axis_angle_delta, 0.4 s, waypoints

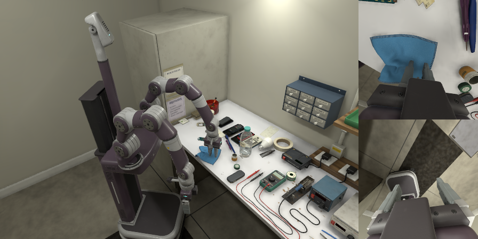R 367 -272 28, 0 0 -100, 0 -100 0, 94. L 451 100 13, 1 1 -100, 97 -23 1, 26. Camera 563 -998 1030, -22 80 -56, 97 20 -9

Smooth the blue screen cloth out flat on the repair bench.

right position: 0.0 0.0 0.0
left position: -0.7 -0.4 -0.4; rotation: -0.03 -0.01 1.00 16.6
